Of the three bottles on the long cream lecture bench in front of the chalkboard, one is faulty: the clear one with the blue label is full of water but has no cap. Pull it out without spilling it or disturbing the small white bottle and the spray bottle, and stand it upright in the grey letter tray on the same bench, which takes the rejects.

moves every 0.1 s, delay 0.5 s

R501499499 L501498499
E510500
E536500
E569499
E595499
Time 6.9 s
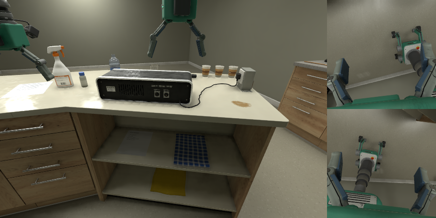C528 R509517352500600500599500512116e551472278 L406531345500600500599500512116e421470261 E494528

E604499
E592499
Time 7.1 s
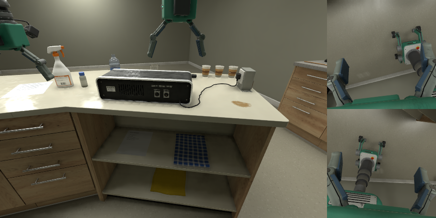C528 R509517352500600500599500512116e551472278 L406531346500600500599500512116e421470261 E494528

E561500
hold
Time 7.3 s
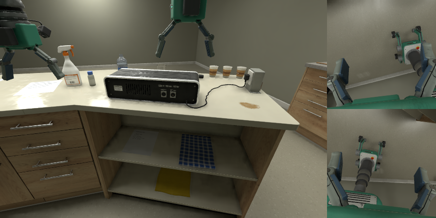C528 R518517351500600500600500504116e555473274 L415531352500600500600500504116e424470267 E498528

hold
hold
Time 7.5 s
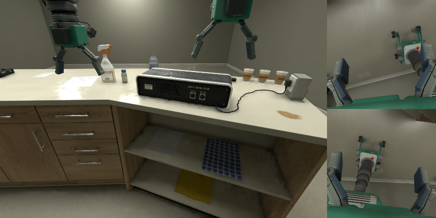C528 R551517342500600500597500477116e566473258 L452531370500600500597500478116e437470286 E514528

hold
hold
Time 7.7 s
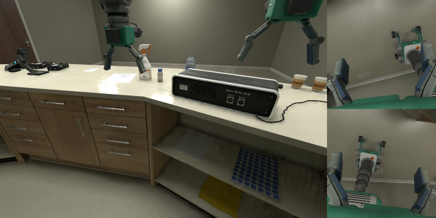C528 R567517334500600500593500464116e570473249 L473531376500600500593500464116e447470295 E522528

hold
hold
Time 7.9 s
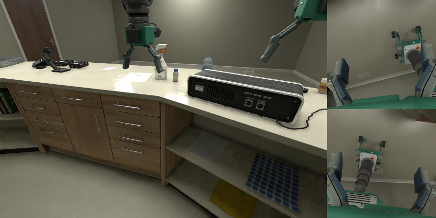C528 R574517329500600500591500458116e571473244 L483531378500600500591500458116e451470298 E526528

B505506504
B513518512
B522530521
B529539527
R490499505 B532544530
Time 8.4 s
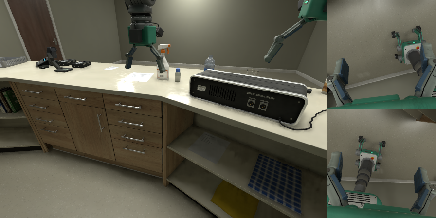C528 R574517329500600500590500457116e571473244 L484531378500600500590500457116e452470298 E526528

B531543529
B526535525
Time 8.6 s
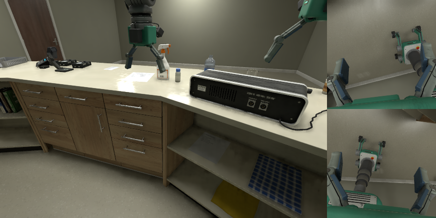C528 R574517329500600500590500457116e571473245 L484531378500600500590500457116e451470299 E526528

B519523518
B510510509
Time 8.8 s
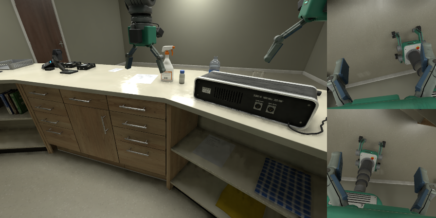C528 R573517329499600500590501457116e566473250 L483531378499600500590501457116e446470303 E526528

B507506507
B515513512
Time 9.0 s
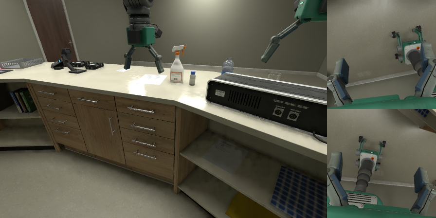C528 R572517330500600500591500458116e568473245 L482532379500600500590500457116e449470300 E526528

B526526520
L493505508 B534536527
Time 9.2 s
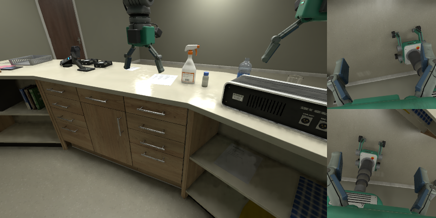C529 R573517329501600499591499458116e572473243 L483532378501600499591499458116e452470297 E526528

B537541530
B536540529
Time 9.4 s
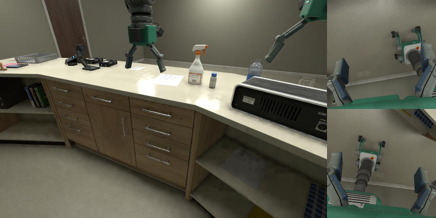C529 R575516328501600499590499457116e575472241 L485532377501600499590498457116e455469296 E526528

B530532524
B521519517
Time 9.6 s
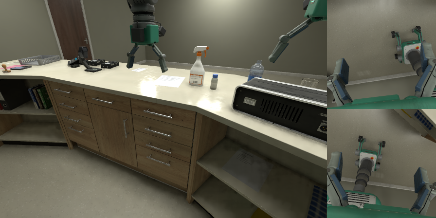C528 R576516328500600501590501457116e572472244 L485530377500600501590501457116e452470299 E526528

B510507508
B509504507
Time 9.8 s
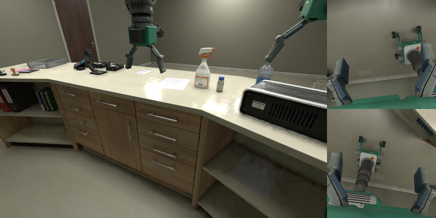C528 R573517329499600500590501457116e566473250 L483531378499600500590501457116e446470303 E526528

B517511513
B529523521
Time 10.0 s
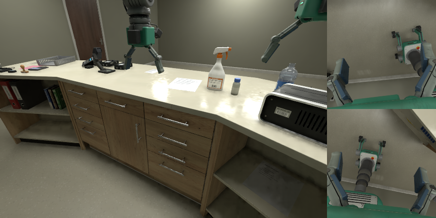C528 R572517329500600499591500458116e569473244 L482532378500600499591500458116e450470299 E526528

B538533527
B542537530
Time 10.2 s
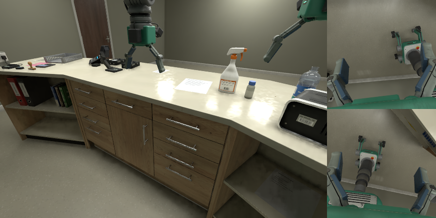C529 R574516328501600499590498457116e574472241 L484532377501600499590498457116e454469296 E526528

B541535529
B534527525
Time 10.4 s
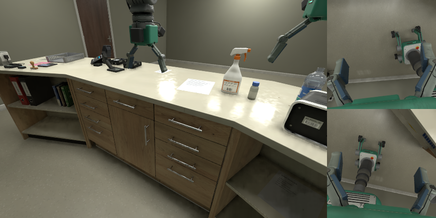C528 R576516328500600500590499457116e574472242 L485531376500600500590499457116e455469297 E526528

B523517517
B511506508
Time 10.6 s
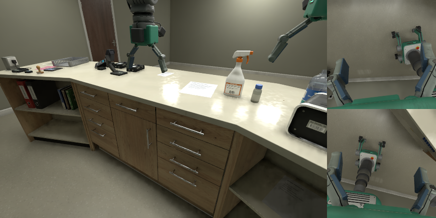C528 R575516328499600501590502457116e569473246 L484530377499600501590501457116e450470301 E526527

B509503507
B519509513
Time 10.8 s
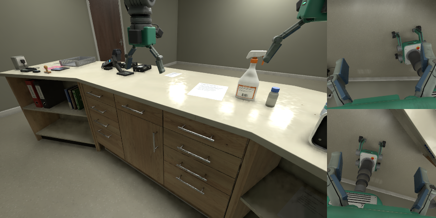C528 R573517329500600499591500458116e568473248 L482532378500600499591500458116e447470301 E526528

B533519521
B542527527
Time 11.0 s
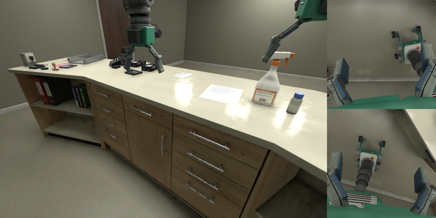C529 R574517329501600499591499458116e573472243 L483532377501600499591499458116e453469297 E526528

B546530530
B545529530
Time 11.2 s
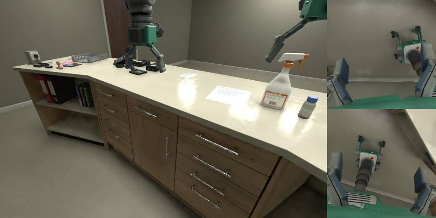C529 R575517328501600499590499457116e574472241 L485532377501600499590499457116e455469296 E526528

B538523525
B525514517
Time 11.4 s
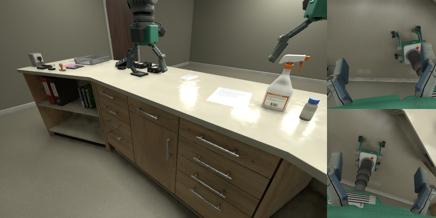C528 R575516328500600501590501457116e572472245 L485530377500600501590501457116e453470299 E526528

B511504507
hold
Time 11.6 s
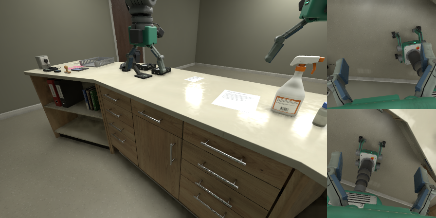C528 R574517329499600500590501457116e568473246 L483531378499600500591501457116e449470300 E526528

hold
hold
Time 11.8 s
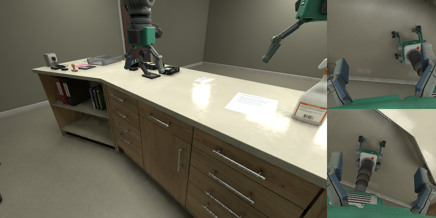C528 R573517329500600499591500458116e570473244 L483532378500600499591500458116e450470298 E526528

hold
hold
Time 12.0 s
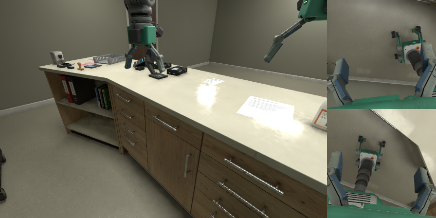C529 R574517328501600499591499457116e574472241 L484532377501600499591499458116e454469296 E526528

hold
hold
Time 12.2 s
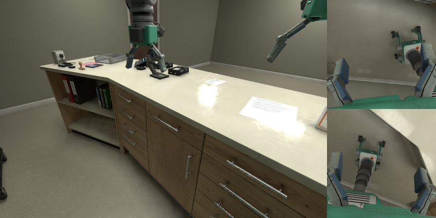C529 R575516328501600499590499457116e574472241 L485532376501600499590499457116e454469296 E526528

hold
hold
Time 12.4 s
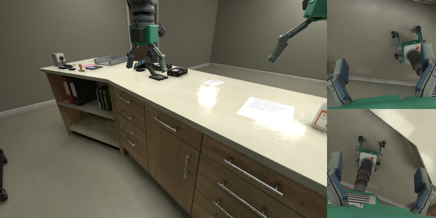C528 R575517328500600500590500457116e571472244 L485531377500600500590500457116e451470298 E526528

E498500
L501498498 E483500
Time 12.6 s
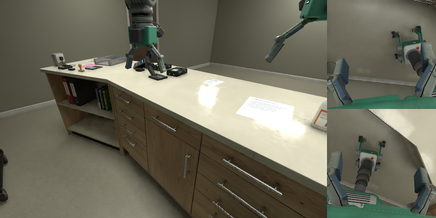C528 R574517329500600500590500457116e571473244 L484532378500600500591500457116e451470298 E526528

E454502
E419504
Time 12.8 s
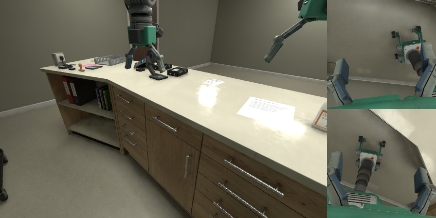C528 R574517329500600500590500457116e571473244 L484532378500600500591500457116e452470298 E526528

E390506
E374506
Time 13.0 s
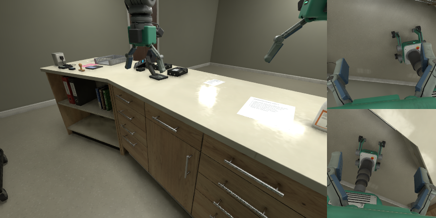C528 R574517329500600500590500457116e572473244 L484532377500600500590500457116e452470298 E526528

E375506
E394505
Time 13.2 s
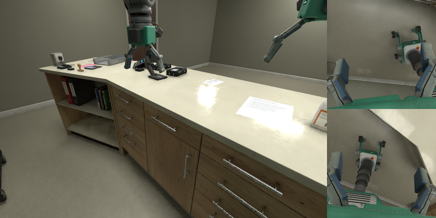C528 R573517330500600500591500459116e571473245 L482531377500600500591500459116e451470297 E525528

E427504
hold
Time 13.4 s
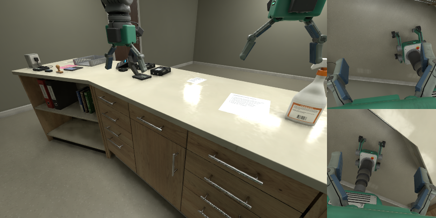C529 R557516339500600500596500472116e568472254 L461531373500600500596500472116e441470290 E517528

hold
hold
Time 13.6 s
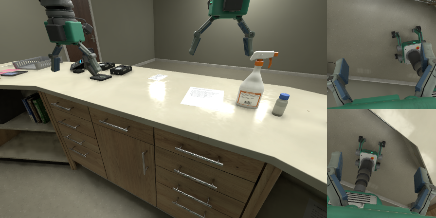C529 R526516349500600500600500498116e558472270 L424531358500600500600500498116e427469272 E502529

hold
hold
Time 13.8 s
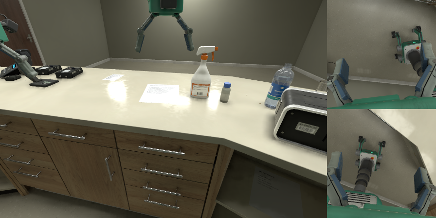C530 R494516352500600500597500523116e545472284 L393531334500600500597500523116e417469252 E487529

hold
R504499500501501500488
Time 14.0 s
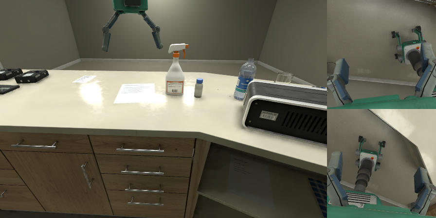C530 R479516350500600500594500534116e538472288 L381531320500600500594500534116e415469242 E480530

R516501506503504500500
R531503514506508499500
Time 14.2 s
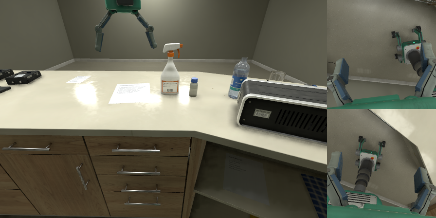C530 R477516350500600500593500536116e537472289 L379531318500600500593500536116e415469240 E479530

R544504520508511499500
R550505524509513499500
R553505525510514499500
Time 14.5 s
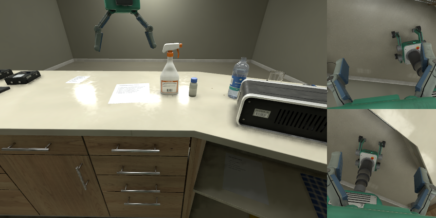C530 R477516350500600500593500536116e537472289 L379531318500600500593500536116e415469240 E479530

R552505525510514498500
R552505525510514498500
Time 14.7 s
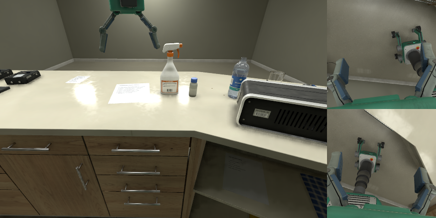C530 R483517353501600504595498530116e541469287 L379531318500600500593500536116e415469240 E479530

R552506525511514498500
R552505525511514498500
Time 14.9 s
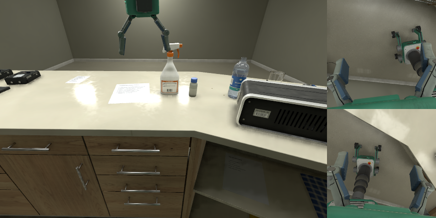C530 R491518357502600509597496524104e543468286 L379531318500600500593500536116e415469240 E479530

R552505524510513498500
R552505525510513498500e510500504
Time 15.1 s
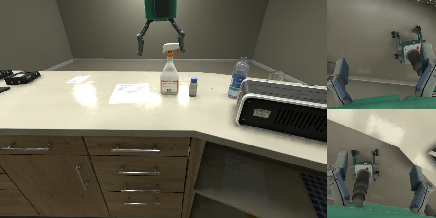C530 R501519362504599516599494513104e548465284 L379531318500600500593500536116e414469240 E479530

R552506525510514498500
R552507526511514498500
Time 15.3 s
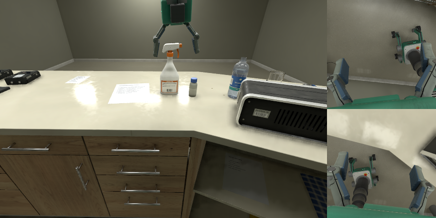C530 R512521368507597522600492502104e551463283 L379531318500600500593500536116e414469240 E479530

R550508527511514498500
R549509528511514498500
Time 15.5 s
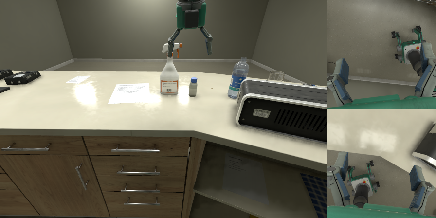C530 R523522374511595528599492491104e553462282 L379531318500600500593500536116e414469240 E479530

R548510529510514498500
R546511531510514498500
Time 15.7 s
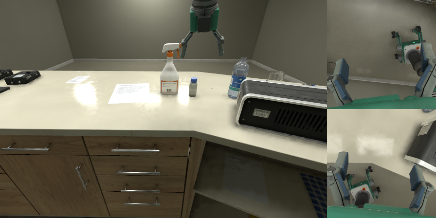C530 R534524379515593534598491481104e556462282 L379531318500600500593500536116e414469240 E479530

R544513532511514498500
R540515532510512498500
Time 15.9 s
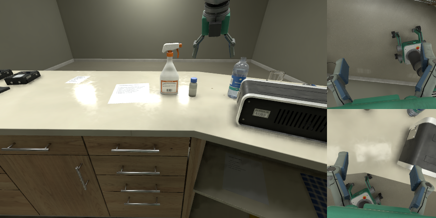C530 R547526387520589540594493468104e557462283 L379530318500600500593500536116e414469240 E479530

R536515532508509499500
R530513527504505499500e509519530
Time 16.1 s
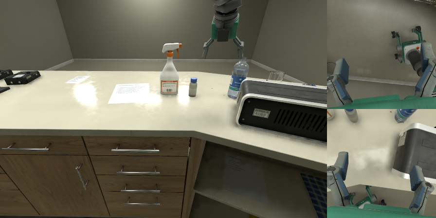C530 R555528391524587543592494460104e557463285 L379530318500600500593500536116e414469240 E479530

R524510521502502499500e512516525
R512505511
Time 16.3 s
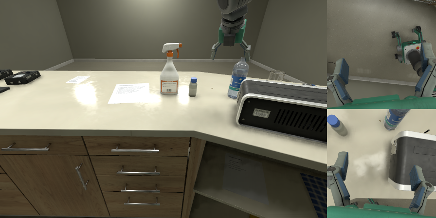C530 R565531398530584546587496451104e557465289 L379530318500600500593500536116e414469240 E479530

R503500503
hold
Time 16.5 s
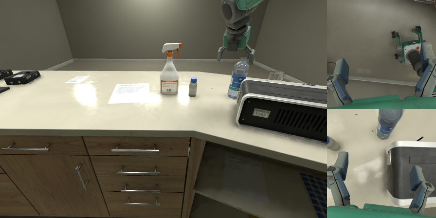C530 R575535407535580549582500442104e556470297 L379530318500600500593500536116e414469240 E479530

hold
hold
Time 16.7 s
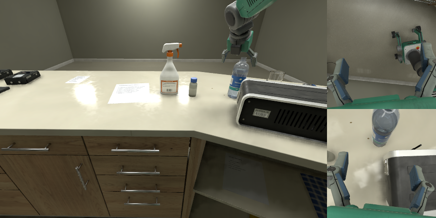C531 R579538411536579549581500441104e558472300 L379531318500600500593500536116e414469240 E479530

hold
R499498498
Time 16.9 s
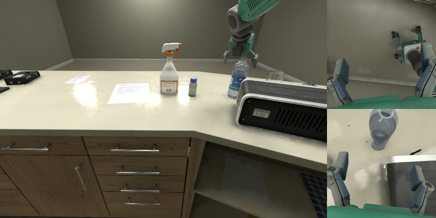C531 R581539413536579549581500441104e560474303 L379530318500600500593500536116e414469240 E479530

R498497497
R498496497
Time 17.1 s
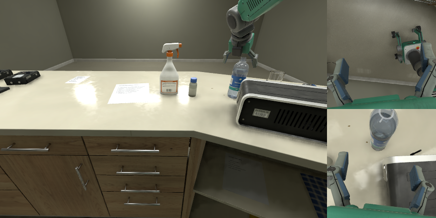C531 R581539413536579550581500441104e560474303 L379530318500600500593500536116e414469240 E479530

hold
hold
hold
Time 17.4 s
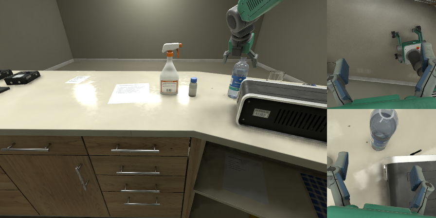C531 R581539413537579550581500441104e560474303 L379530318500600500593500536116e414469240 E479530

R505504507
R511511516
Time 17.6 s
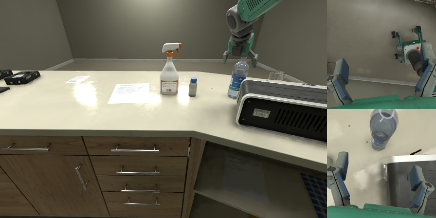C531 R581539413537579550581500441104e559474303 L379530318500600500593500536116e414469240 E479530

R516517524
R519519528
R521520529
